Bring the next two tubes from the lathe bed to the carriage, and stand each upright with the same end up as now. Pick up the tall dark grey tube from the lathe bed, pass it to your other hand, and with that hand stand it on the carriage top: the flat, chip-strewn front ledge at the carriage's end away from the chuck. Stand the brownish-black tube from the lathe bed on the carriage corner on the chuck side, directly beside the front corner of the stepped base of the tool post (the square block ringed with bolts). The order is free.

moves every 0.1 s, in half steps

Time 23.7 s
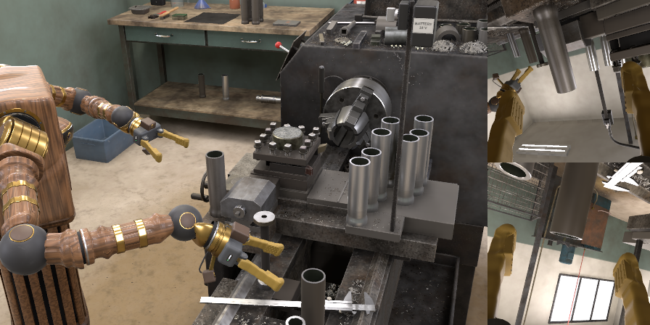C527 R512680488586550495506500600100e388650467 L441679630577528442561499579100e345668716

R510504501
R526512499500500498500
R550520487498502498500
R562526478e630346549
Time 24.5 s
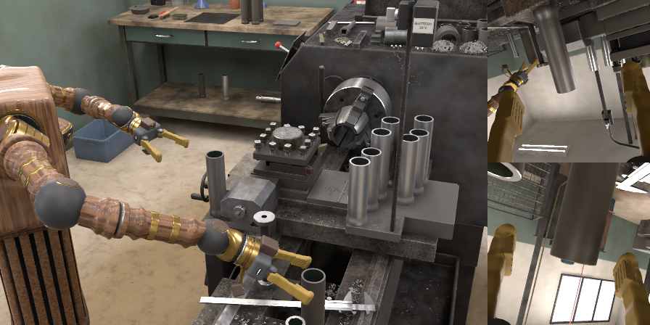C527 R527687486587549494506501600100e407628474 L441679630577528442561499580100e345669716

R524518502
hold
hold
R495494493500500500460
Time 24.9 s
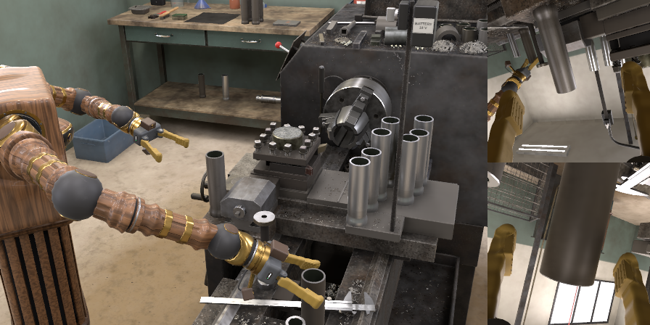C527 R531690487587549495506500600100e412628478 L441679630577528442561499580100e345669716

R495492493500500500460
R495494493500500500460
R492494495500500500460
R492492495500500500460
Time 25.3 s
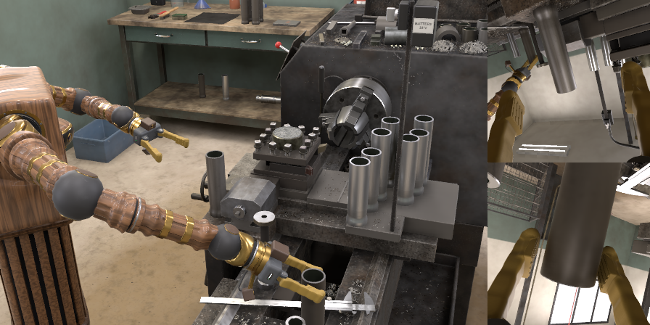C527 R531690487587549495505500600050e413628478 L441679630577528442561499580100e345669716

hold
hold
R493482493
R493472493e528488523
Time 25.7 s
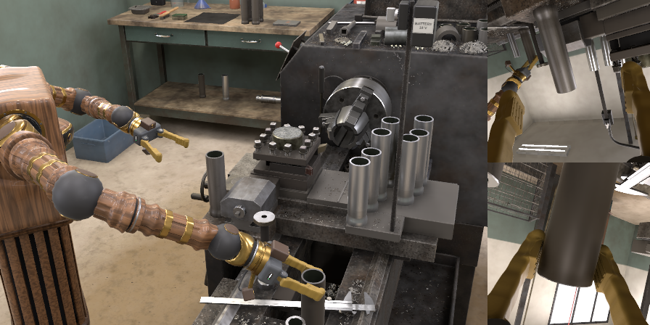C527 R531690487587549495505500600047e413627478 L441679630577528442561499580100e345669716

R492456495
R492440497
R490436499
R488438497
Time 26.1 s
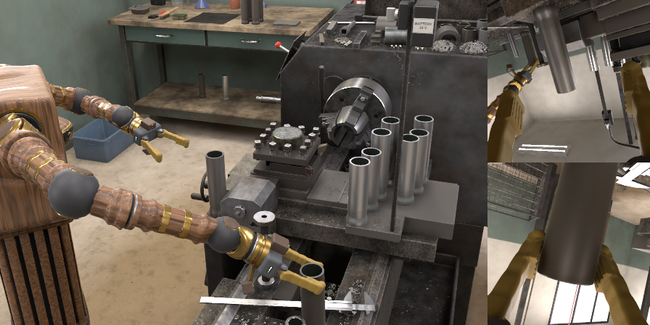C527 R531686487587550495505500600046e411625477 L441679630577528442561499579100e345668716

R489452493
R489466493
hold
hold
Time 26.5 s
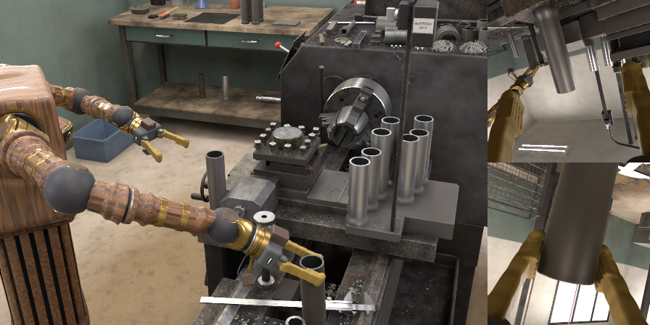C527 R531681487587550495505500600046e410623476 L441679630577528442561499579100e345668716

hold
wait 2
R488486495498502500500
R486484495
hold
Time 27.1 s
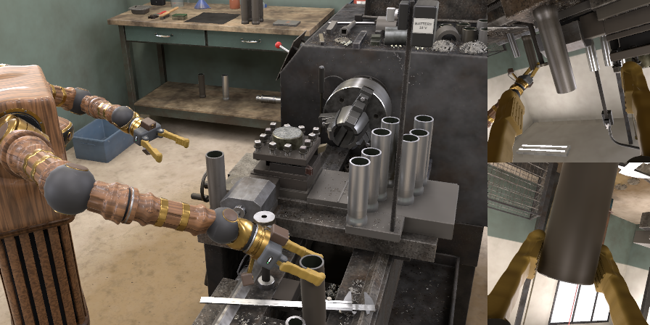C527 R531681487587550495506500600046e410623476 L441679630577528442561499580100e345668716

hold
hold
hold
R491474505
R494458522500498500500
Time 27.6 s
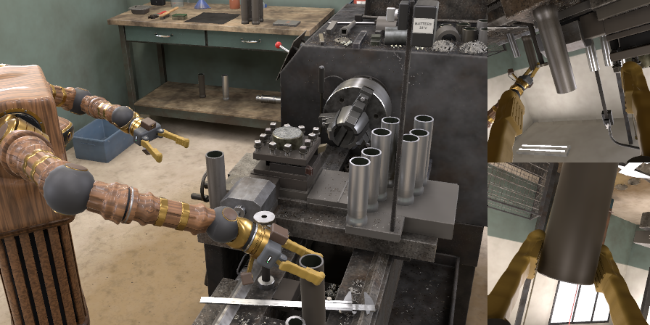C527 R531680487587550495506500600046e410623476 L441679630577528442561499580100e345668716

R496434544
R498412564500496500500
R500398578500494500500
R503390593500492500500
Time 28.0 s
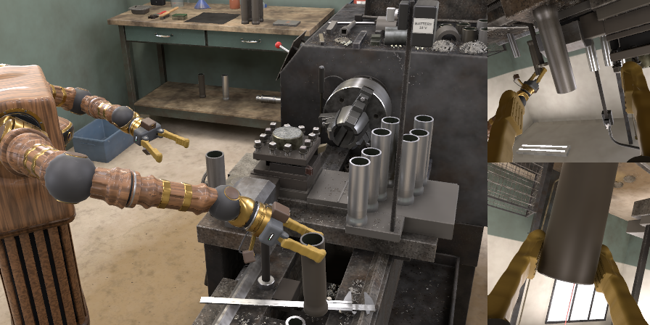C527 R532672495587550496504500600046e411617478 L441679630577528442561499580100e345668716

R501388599500492500500
R496390606500494500500
R487392611500492500500
R481394617498492500500
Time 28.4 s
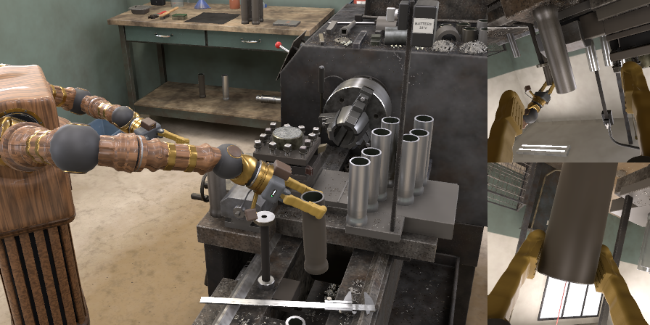C527 R534657511586551500500500600046e413605484 L441679630577528442561499580100e345668716

R472398622498492500500
R464406627500492500500
R455414628500492500500
R447424630500492500500
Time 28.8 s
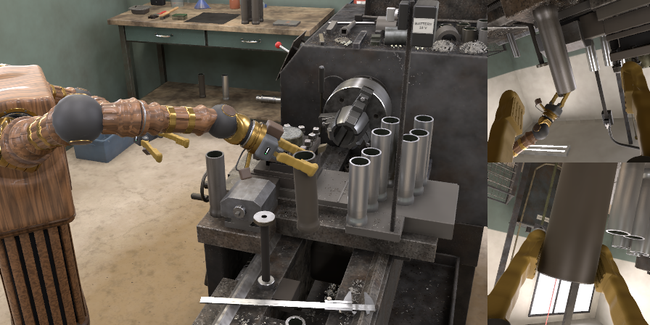C527 R530641533586551504495500600046e414594492 L441679630577528442561499580100e345668716

R439430631500492500500
R433436632500492500500
R427442634500492500500
R427446636500492500500e523454591
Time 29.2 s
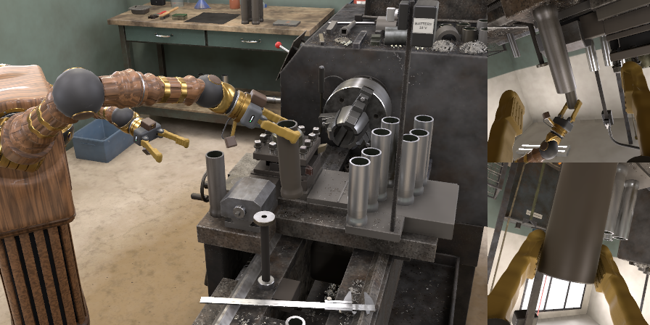C527 R522631554586551508491500600046e413584500 L441679630577528442561499580100e345668716

R427448636500492500500
R429450636
R431454636500492500500
R428456638500492500500
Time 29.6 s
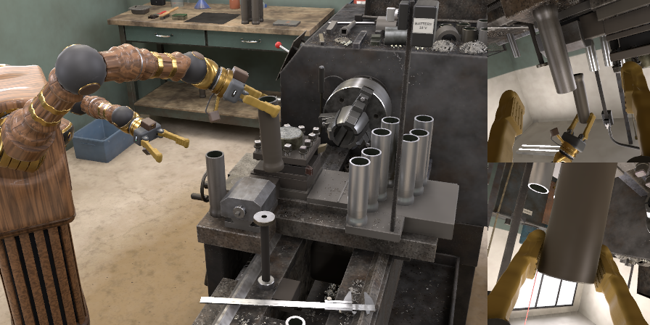C527 R512624576585551511487500599046e413576511 L441679630577528442561499580100e345668716

R426464638500492500500e521472617
R426468638500492500500
R428476638500492500500
R430480640500492500500
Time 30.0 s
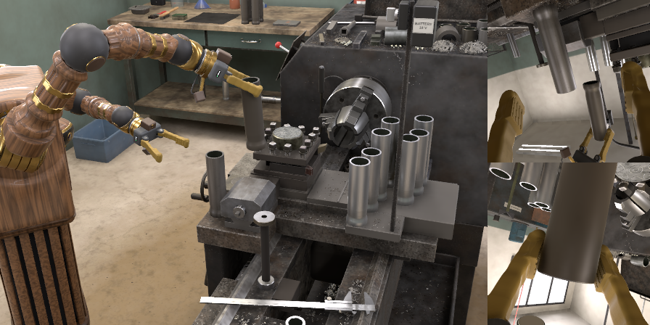C527 R503620595584552514484500599046e412570525 L441679630577528442561499580100e345669716

R432488642500492500500e519498632
R434498644500492500500
R446512647500492500500
R464524647500490500500
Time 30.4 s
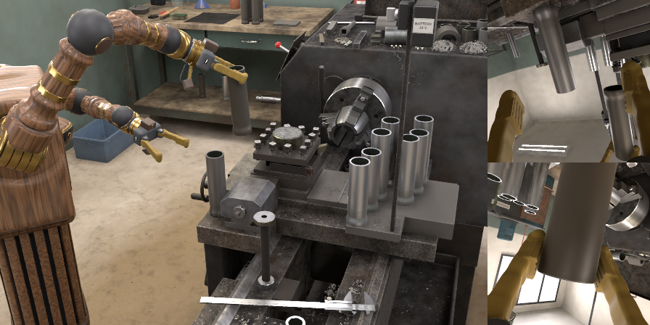C527 R492619620583552518479500598046e412567542 L441679630577528442561499580100e345668716

R484542643500490500500e542562645
R505556637500490500500
R528574623500490500500
R546584611
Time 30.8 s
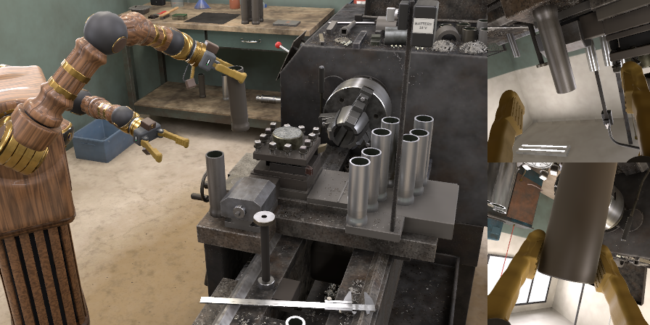C527 R493628643582553521475500597046e415574562 L441679630577528442561499580100e345669716

R559590596500492500500
R564592585500492498500
R565598575500490498500e553662600
R560604564500492498500
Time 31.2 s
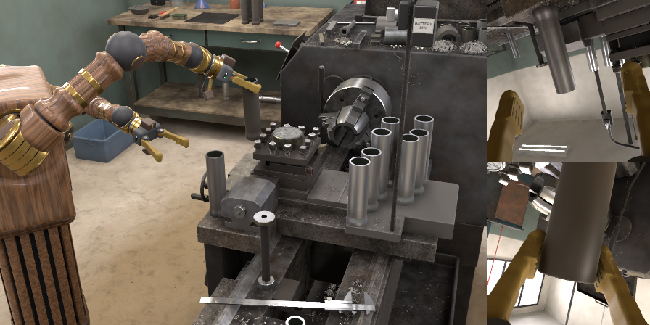C527 R503643659581553525470500596046e422590578 L441679630577528442561499580100e345669716

R550606547
R537600532
R525582514
R512560501
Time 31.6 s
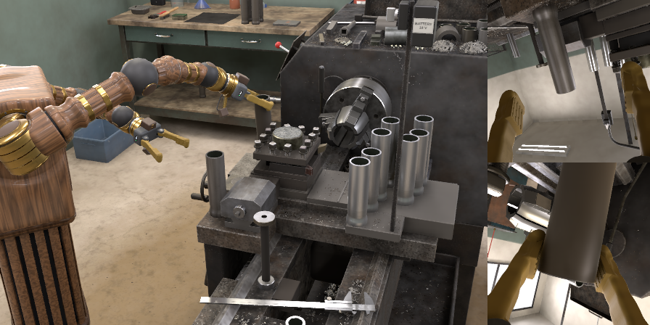C527 R511660667580554527469500595046e425608587 L441679630577528442561499580100e345669716

R503534492
hold
hold
hold
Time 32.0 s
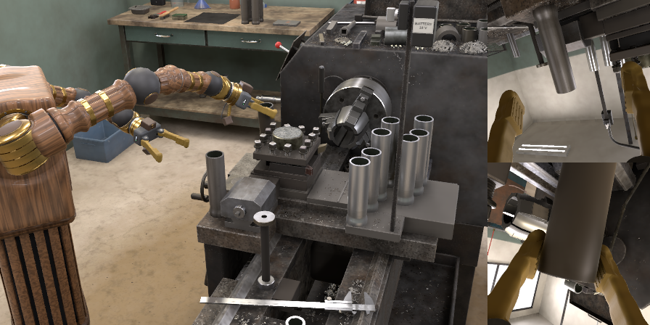C527 R513665667580553527469500595046e425613589 L441679630577528442561499580100e345669716

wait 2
R485492489
R485492487
R485492485
hold
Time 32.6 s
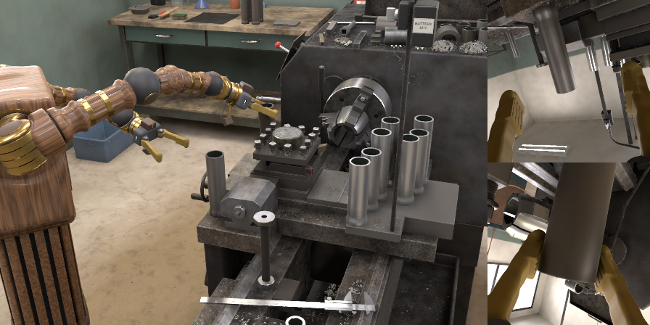C527 R514665667580553526469500595046e425613589 L441679630577528442561499580100e345669716

hold
hold
hold
R489498485500496504500
R496502480499494506500
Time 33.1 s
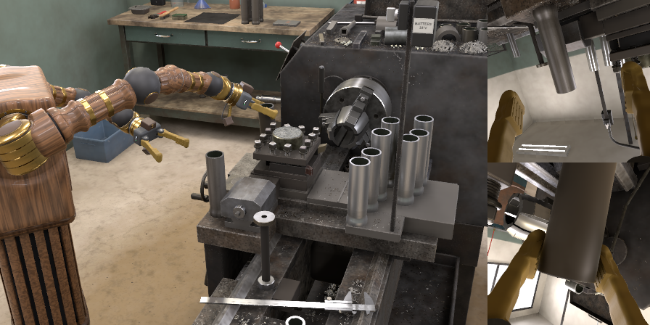C527 R514665666580553527468500595046e425613589 L441679630577528442561499580100e345669716

R498508476499494510500
R496512478499494508500
R492516481499496506500
R488516483
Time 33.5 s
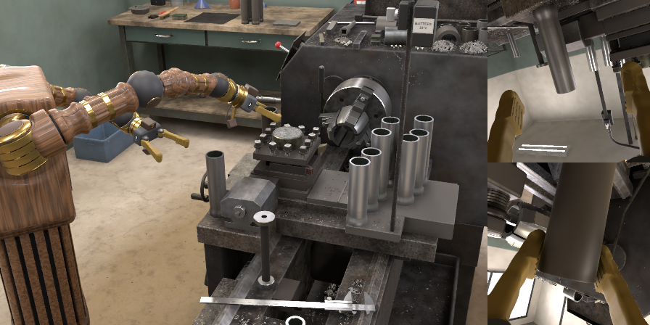C527 R516668664577558529466499594046e428615586 L441679630577528442561499580100e345669716

R485516487
R481514488
hold
hold
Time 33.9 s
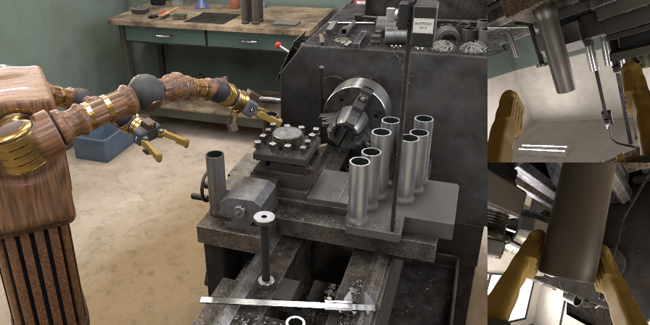C527 R517671664576558529465499594046e428617587 L441679630577528442561499580100e345669716

hold
R481496490
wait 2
R483500490500498500515
hold
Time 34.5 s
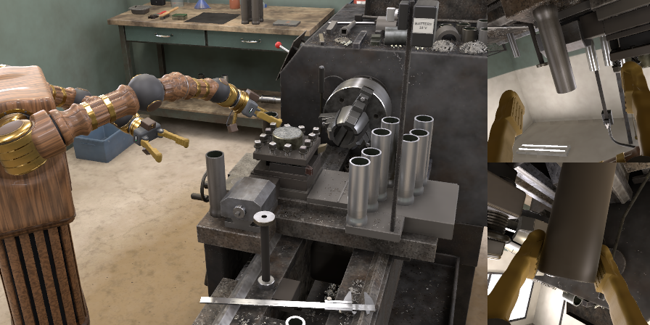C527 R516671664576558529465499594046e428617587 L441679630577528442561499580100e345669716

hold
hold
R477490490
R467478489502500500500
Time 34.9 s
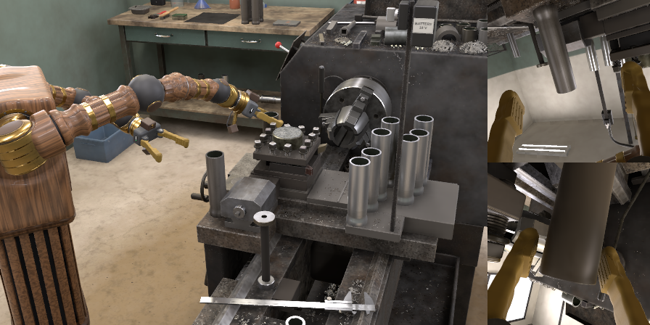C527 R516672664576558529465499594061e428617586 L441679630577528442561499580100e345669716

R452460481e505484488
R434440474
R421420460
R415406446
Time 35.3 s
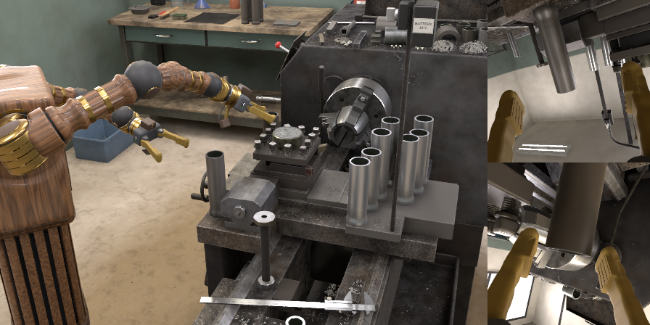C527 R509665661576558530465498594061e428604581 L441679630576528442561499579100e345669716

R416402434500500500539e492414441
R427406429
R440420432
R455438441
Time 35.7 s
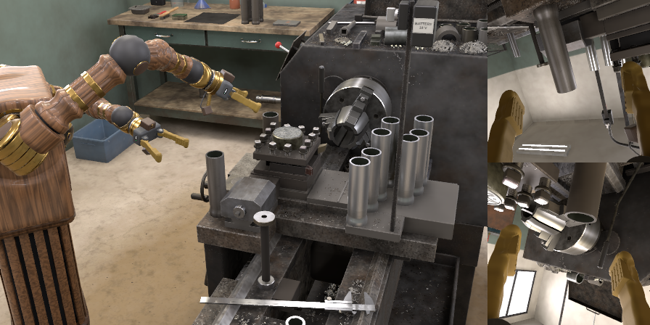C527 R499652653576557530464498593092e424587569 L441679630576528442561499579100e345669716

R468458459
R480476474
hold
R493496493
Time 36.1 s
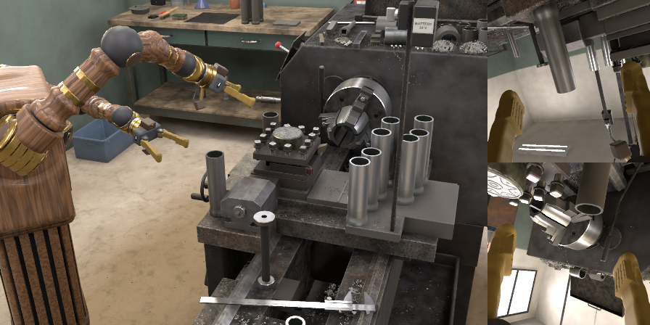C527 R495645647576558530464498593100e422581564 L441679630577528442561499579100e345669716

hold
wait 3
R496500498
R496502500
hold
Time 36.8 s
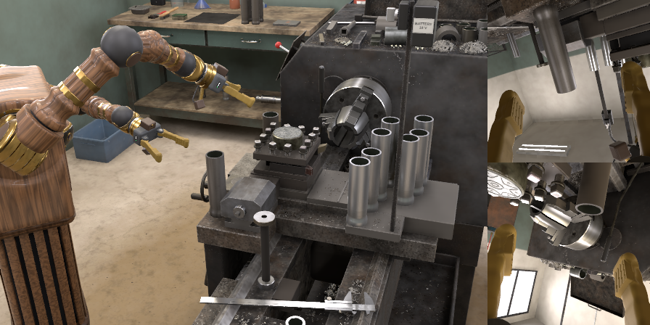C527 R495645647576558530465498594100e422581564 L441679630577528442561499580100e345669716

hold
R494500497
hold
hold
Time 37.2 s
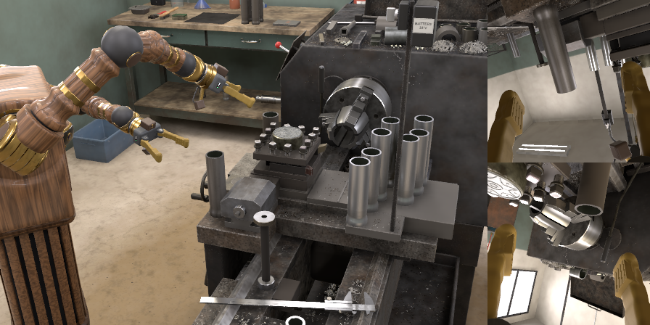C527 R495645647576558530465498594100e422581564 L441679630577528442561499580100e345669716

hold
hold
hold
hold
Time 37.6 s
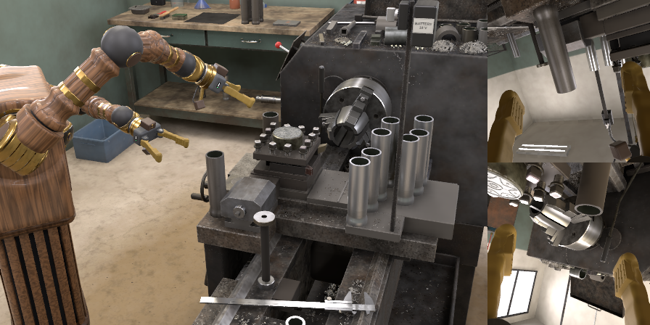C527 R495645647576558530465498594100e422581564 L441679630577528442561499580100e345669716

done
